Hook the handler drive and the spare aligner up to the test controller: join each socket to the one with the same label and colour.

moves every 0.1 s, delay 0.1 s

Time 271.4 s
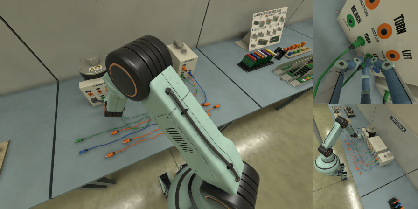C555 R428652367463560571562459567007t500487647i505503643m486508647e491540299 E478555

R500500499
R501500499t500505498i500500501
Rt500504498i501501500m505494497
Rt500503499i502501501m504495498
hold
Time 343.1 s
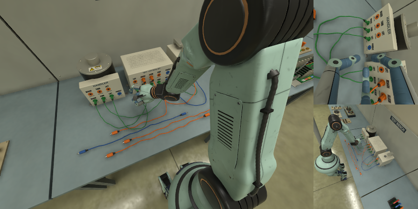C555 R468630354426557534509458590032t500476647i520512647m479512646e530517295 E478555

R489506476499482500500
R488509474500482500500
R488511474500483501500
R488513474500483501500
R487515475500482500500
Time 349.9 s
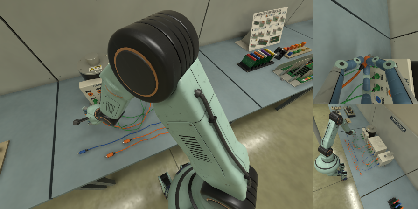C555 R411637331429560538514460590010t500487647i508505643m487511648e499527287 E478555

R498492512501516500500
R498493513501517500500t500508496i500500501m509489494
R497495513500517500500i501501501
R497497513500517500500i500500501
R497498513500516500500t500509495i498499499m510489493
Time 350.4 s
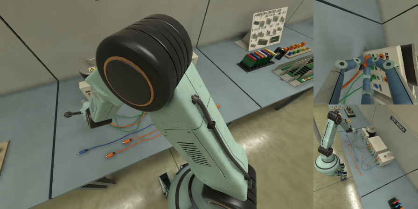C555 R410633338442559555538460583011t500487647i508505644m487511648e496527285 E478555

R498500513500516500500m511488493
R498502513499516499500t500508496i499500499m509489494
R498504513498517499500t500507497i500501500m508489495
R496505515498516499500i501501501m508490495
R494505516499513499500
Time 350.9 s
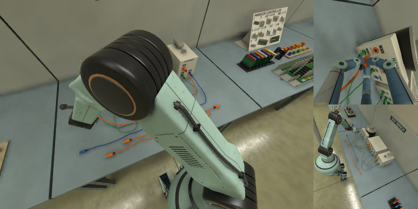C555 R409634346463561570563461567011t500486647i508505644m487511648e488533284 E478555

R493504517499508499500t500505498i503501502m505491497
R494504515m505491496
R497503509i500499499m506492496
Rt500506497i499499499
hold
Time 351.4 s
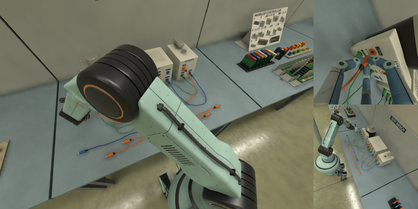C555 R406636353471563572569461561012t500486647i510506645m487510648e485538286 E478555

hold
hold
hold
hold
R499499502500502500500
R497499504499504500500
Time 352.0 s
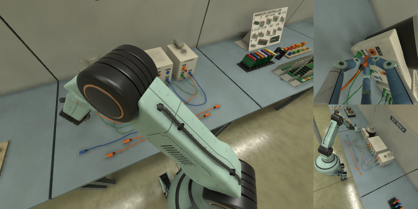C555 R406636353471563572569461561012t500486647i509506645m487510648e485538286 E478555

R496500504499504500500
R497500503499504500500
R498499502
hold
hold
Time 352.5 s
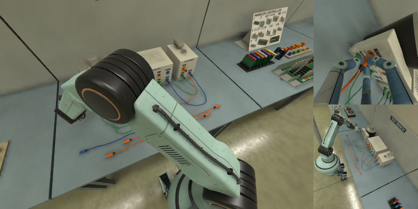C555 R405636355476564573572462557012t500486647i509506645m487511648e483540287 E478555

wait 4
R500500501
hold
R500500501
R500501502
R501502502
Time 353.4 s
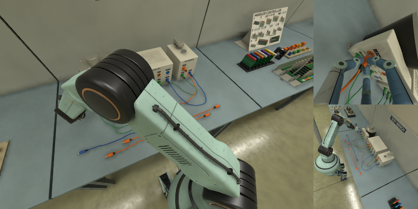C555 R405636355476564573572462557012t500486647i509506645m487511648e483540287 E478555

R501502502
hold
R500501501
Ri501501501m505492497
R499500502m506492496
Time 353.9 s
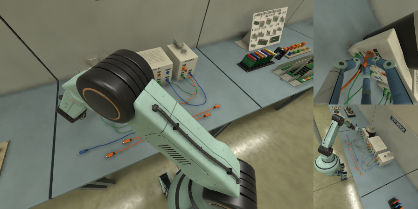C555 R405636356476564573572462557012t500486647i510506645m487510648e483540287 E478555

Rt500507497i499500499m507491495
Ri499499499m506492496
Rt500506498i500500499
hold
Ri501500501m505492497
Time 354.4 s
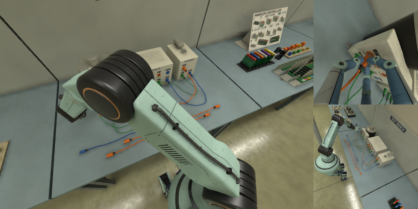C555 R405636356476564573572462557012t500486647i510506644m487510647e483541287 E478555

Ri499500500
hold
hold
R500500501t500509496i496498498m509490494
R499500502i496497498m510489494
Rt500510495i495497497m511489493
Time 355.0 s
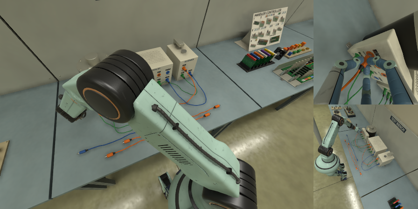C555 R405636356476564573572462557012t500486647i509506644m487510648e483541288 E478555

Rt500512494i494496496m513488492
R500500502t500513493i492495495m515487490
R499500503t500514493i491494494m517486489
R498501504t500516492i489493493m518484487
R498501504t500517491i488492493m520483486
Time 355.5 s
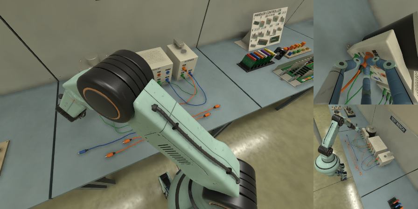C555 R404636357476564573572462557010t500487646i508505643m487510647e482541288 E478555

R498501504
R498501504i489493493
R498502504
R498502505
R498502506
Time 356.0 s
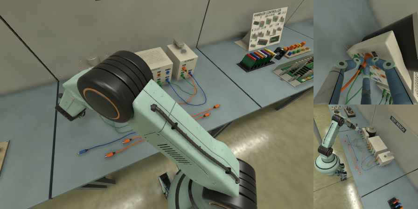C555 R404636358476563573572462557009t500487646i507505643m487510647e482541288 E478555

R498502506
R498502506
R498502507i491493494m521484486
R497502507
R497502506
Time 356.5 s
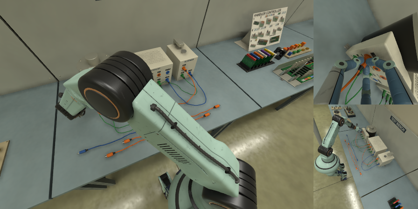C555 R403636359476564573572462557009t500487646i507505643m487509647e482542289 E478555

R498502506
hold
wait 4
R499501501t499517491i492494495
R501500498t499513494i494495497m516488490
R501500498t500504498i498498499m506495497
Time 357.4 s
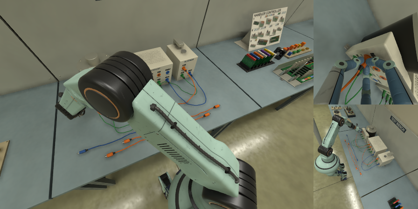C555 R403636359476564573572462557009t500487647i507505643m487510647e482542289 E478555

Rt500499500i500501500m499500500
R501500499t500497500i502502500m497501500
R502500498t500495500i504503500m495502500
R504501493t500490499i510506502m492503499
R505501488t500490499i510505502m494502499
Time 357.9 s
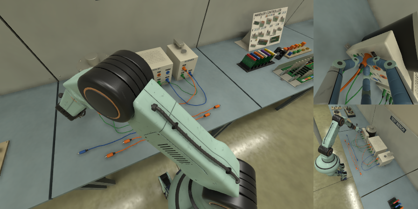C555 R405636357476564573572462557020t500480647i511507644m482512648e483541288 E478555

R503500491t500495499i509504502m496500499
Rt500499500i505502502m499499500
Rm500499500
Ri502501501
R501499498i500500501m501499500
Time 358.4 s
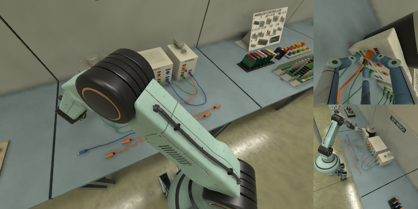C555 R405636355476564573572462557032t500475646i520512647m479512647e483540287 E478555

R503494490501497500500t500503499i495497498m506497498
R506488480502493500500t500503500i499499500m502499500
R509487473503488501500t500504499i494496498m506497498
R510490470503485501500t500501501i501501501m499501501
R509496472502484501500
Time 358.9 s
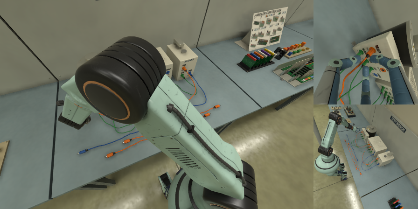C555 R408631346465561572564460565024t500479646i517509646m483510646e488533283 E478555

R506500475501482501500i503502501
R505502478500482500500
R504503481500483500500m499500500
R503503483500483501500
R503504483500482501500
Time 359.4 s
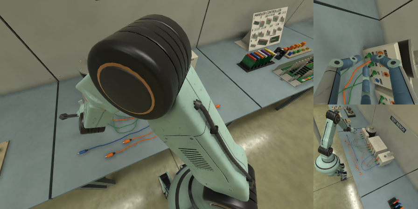C555 R410631332443559558541459582028t500478647i519511647m481511647e496526281 E478555

R503504484501482501500
R502503484501482501500
R502503482500482500500
R503504482500482500500
R503505482500482500500
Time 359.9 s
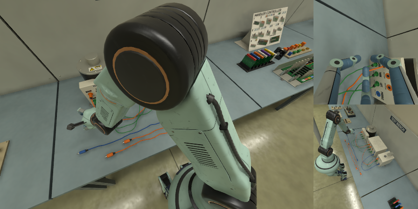C555 R412633322427558537513459590028t500478647i519511647m481511647e500524284 E478555

R503505481500482500500
R503506481500482500500
R503507482500481500500
R503510483499481500500
R503512483499482500500
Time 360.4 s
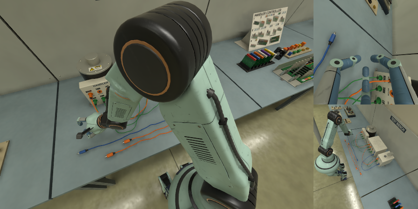C555 R413637311419558508479459589028t500478647i519511647m481511647e502525288 E478555

R501513483500482501500
R500514482500482501500
R500516482500482500500
R499518483500483500500
R495524482500484500500
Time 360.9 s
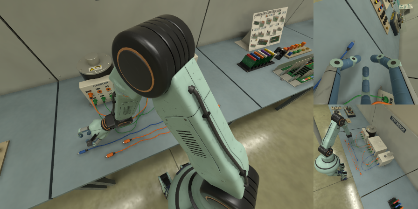C555 R414645301420557484454458579028t500478647i519511647m481511647e499530293 E478555

R492529481499487500500
R491527484499491500500
R492521489500494500500
R496512494500496500500
R499503498500499500500
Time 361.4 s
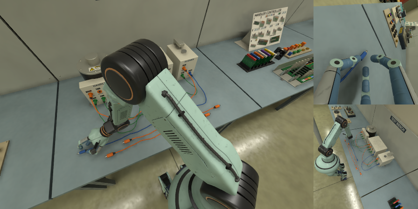C555 R410658292424557468440459569028t500478647i519511647m481511647e489542298 E478555

hold
hold
hold
R492503497500501500500
R485507493500502500500
R486508492
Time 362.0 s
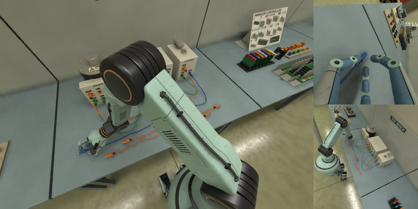C555 R409658292424557469441459569028t500478647i519511647m481511647e487542297 E478555

R491508495
R496505498
R499503500
R500503500
R500503500
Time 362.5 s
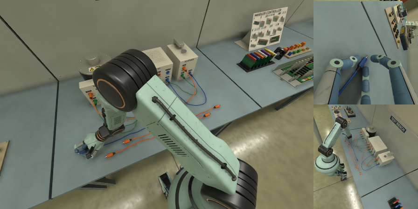C555 R404662290424557470441459570028t500478647i519511647m481511647e484546296 E478555

R500503501t500499500
hold
R500502501500501499500
hold
Rt500498501
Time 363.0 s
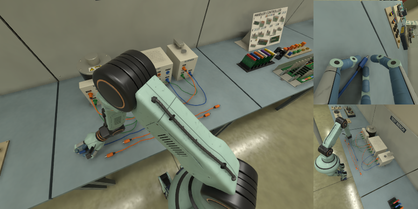C555 R404662290424557470442459570027t500479646i519511647m481511647e484546296 E478555

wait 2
R500503501t500509501i491495500m509495500
Rt500503499i495497498m504497498
R499503500t500503499i495497498m505497498
R499502500t500503499i495497498m505497498
hold
Rt500503500
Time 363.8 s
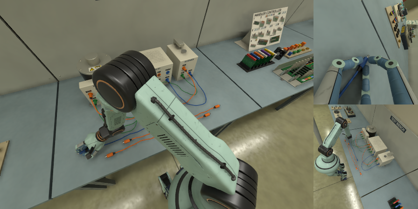C555 R404663290424558470442459570015t500484645i513507645m487508645e483546296 E478555

Rm503497499
hold
hold
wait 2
Rt500502499i499500500m503496498
R499500500t500503499i499499500
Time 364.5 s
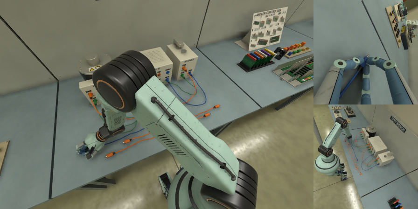C555 R404663290424558470442459570011t500486646i509506645m488508646e483546297 E478555

hold
Rt500502499
hold
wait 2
R500492500
R500483501
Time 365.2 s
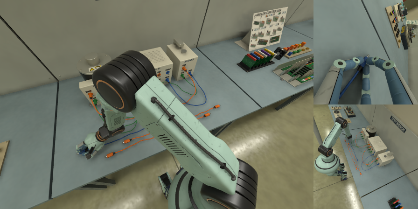C555 R404663290424558470442459570010t500486646i509505645m488508646e483546296 E478555

R502476504500505500500
R504473509500511500500
R508473516500513500500
R512476522500513500500
R514479526500514501500
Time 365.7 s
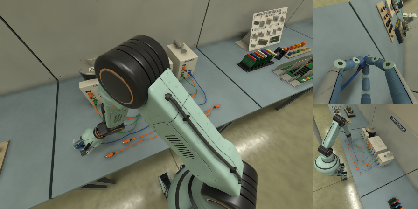C555 R406650294421558480451459577010t500485646i509505645m488508646e491536293 E478555

R514483525500515501500
R515486523500515500500
R516486522500516499500
R517486523500516500500t500503499m502496499
R518487524500516500500
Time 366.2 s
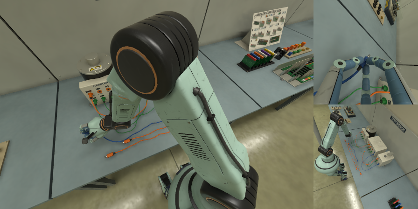C555 R414641308418557503474459588010t500485646i509505645m488508646e500527290 E478555

R518490523500515500500
R520492524501516500500
R520493525501516500500
R520494526500517499500
R518495525500516499500
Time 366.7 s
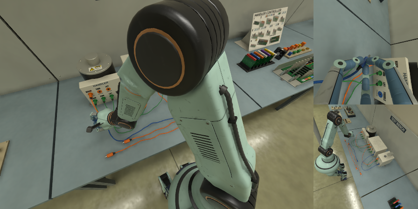C555 R425636322422557526501459591010t500485646i509505645m487507646e507522288 E478555

R517497524500516500500
R515499524500516500500
R515501526501517500500
R516505526501516500500m504496498
R517508526500516500500
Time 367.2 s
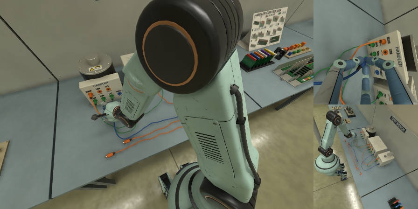C555 R434634336434557548528459587010t500485646i509505645m487507646e509520288 E478555

R517510527500517500500
R515511526501517499500
R511512525501516499500
R508513523500515500500
R505517523500516500500
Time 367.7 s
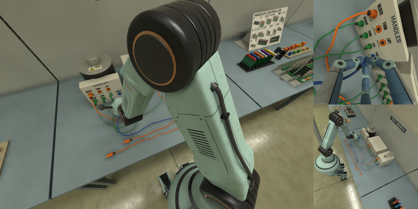C555 R443640351451557566553459575010t500485646i509505645m487507646e505525292 E478555

R503522523500516500500
R499523523500514500500
R496519523500512500500
R494512520500508500500
R494506514
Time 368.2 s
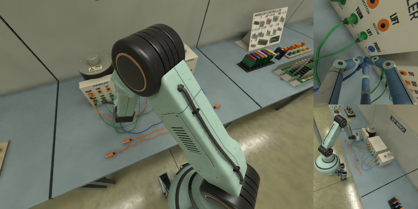C555 R444650364470558576571460558010t500485646i509505645m487507646e495536298 E478555

R497502507
hold
hold
hold
hold
R499500502499498499500
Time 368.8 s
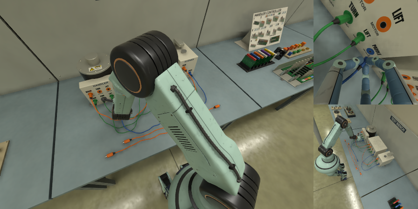C555 R443652368472558577572460556010t500485646i509505645m487507646e494538300 E478555

R497500504498497498500
R497500505497496498500
R497500505497496499500
hold
R500500501499499500500
